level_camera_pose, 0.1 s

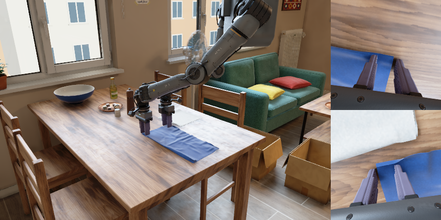R -2 642 1442, 2 100 -3, 62 -4 -78, 34. L -124 643 1345, 3 100 -3, -62 4 78, 34. Base. Camera 658, -1 36 93, 100 2 0
R500661610502600497562496422034 L469661586503600497438504578034 B500500500

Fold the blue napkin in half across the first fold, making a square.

R500662611 L469662586503600497438504578034
